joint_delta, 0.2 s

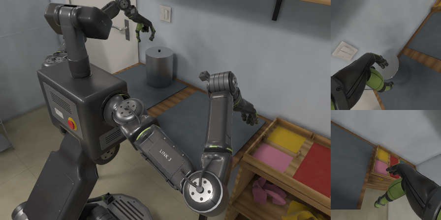R joints 111 105 -76 132 -97 92 -138, 311 -428 1070, 0 0 -100, 96 -29 0, 96, tips 15 -12 123, 21 106 124, 4 106 125, -13 107 122, -28 104 102. L joints 93 48 -60 81 81 -85 9, 577 269 1118, 1 0 -100, -92 39 -1, 52, tips 15 -13 124, 24 -80 126, 6 -80 126, -10 -40 66, -22 -39 60. Torso joints 380. Base. Camera -352 -688 1611, 61 53 -59, 66 -75 2

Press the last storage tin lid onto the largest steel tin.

L497514506527508491514499t500500500m500500500r500500500l500500500 B500500500
